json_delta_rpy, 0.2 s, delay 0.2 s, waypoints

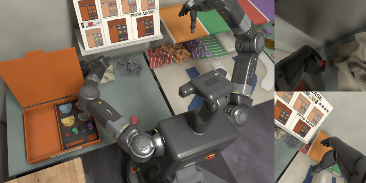R 471 -150 1306, 0 0 -100, 100 0 0, 96, tips 15 -12 123, 21 106 124, 4 106 125, -13 107 122, -28 104 102. L 672 374 845, -5 41 -91, -83 -53 -19, 12, tips 15 -27 125, 15 -66 126, 6 -43 74, -10 -41 66, -22 -39 60. Base. Camera -132 360 1901, 46 -23 -86, -34 -94 7

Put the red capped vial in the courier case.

{"right": {"position": {"x": 0.2, "y": -0.8, "z": -0.2}, "rotation": {"roll": 0.0, "pitch": 0.1, "yaw": 0.0}, "thumb": {"thumb_x": 0.0, "thumb_y": 0.1, "thumb_z": 0.0}}, "left": {"position": {"x": 0.0, "y": 0.1, "z": -0.1}, "grip": 0.00, "thumb": {"thumb_x": 2.0, "thumb_y": -18.1, "thumb_z": -5.4}, "index": {"index_x": 3.1, "index_y": 17.7, "index_z": -5.6}, "middle": {"middle_x": 0.0, "middle_y": 0.0, "middle_z": -3.0}, "ring": {"ring_x": 0.0, "ring_y": 0.0, "ring_z": -3.0}, "little": {"little_x": 1.0, "little_y": 0.0, "little_z": -3.0}}, "base": {"forward": -0.2, "left": 0.2, "turn_left": 0.0}}
